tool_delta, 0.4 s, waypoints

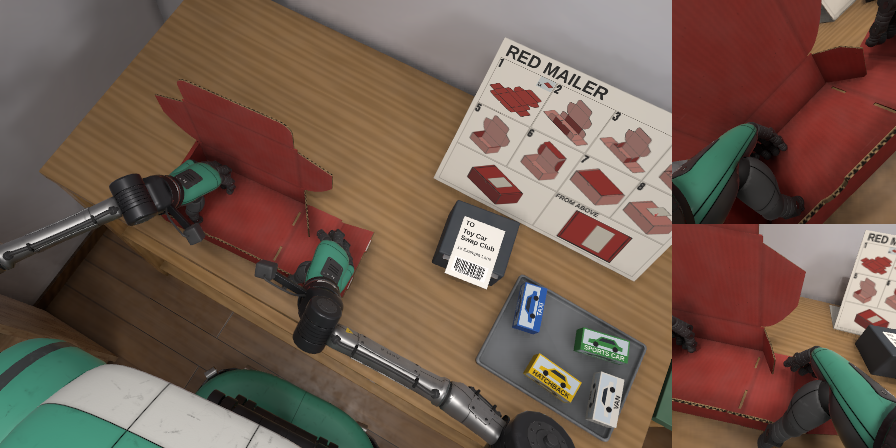R -39 909 264, -37 89 26, 57 0 82, 96, tips 15 -10 124, 21 102 125, 4 103 126, -12 104 122, -28 102 103. L -221 944 386, 0 100 1, -62 1 -79, 66, tips 14 -5 124, 21 -86 126, 4 -87 125, -13 -87 121, -27 -90 109. Base. Camera 960, 1 94 34, 100 -2 0

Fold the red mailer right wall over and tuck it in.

R517531512506506489488t500505501i500490500m500491500r500489500l500495503 L499503520498500500501t502497500i500497499m500498501l499500500 B500500500
